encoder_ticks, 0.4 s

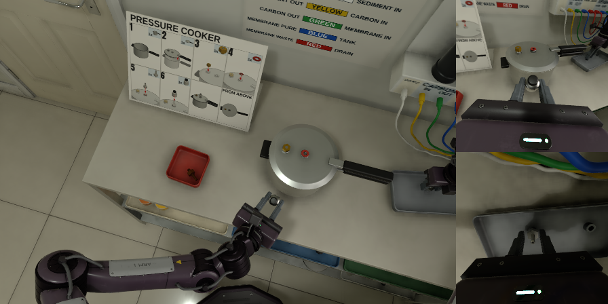R joints 76 51 -122 33 -56 29 92, 488 -606 851, 0 0 -100, -14 -99 0, 31. L joints 57 30 -108 112 26 -45 -121, 458 -105 976, 70 -58 -43, -64 -77 1, 28. Torso joints 816. Camera 259 37 1912, 35 -3 -94, -8 -100 0
2918,2627,656,2424,1412,2374,3095,31,2696,2388,819,3318,2339,1539,672,28,816

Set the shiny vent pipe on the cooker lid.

2916,2621,652,2412,1412,2384,3092,28,2696,2389,819,3319,2340,1539,671,20,816
